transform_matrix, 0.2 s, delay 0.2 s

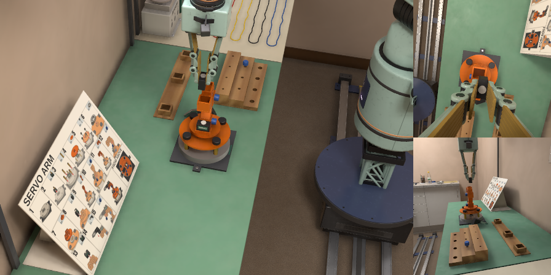R 662 509 304, 1 -1 -100, 100 2 1, 19. Base. Camera 426 1780 1339, 12 -70 -71, -98 -20 4
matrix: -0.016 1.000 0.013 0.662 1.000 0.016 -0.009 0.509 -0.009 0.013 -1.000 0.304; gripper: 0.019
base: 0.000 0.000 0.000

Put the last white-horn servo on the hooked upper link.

matrix: -0.004 1.000 -0.005 0.653 1.000 0.004 -0.027 0.483 -0.027 -0.005 -1.000 0.294; gripper: 0.009
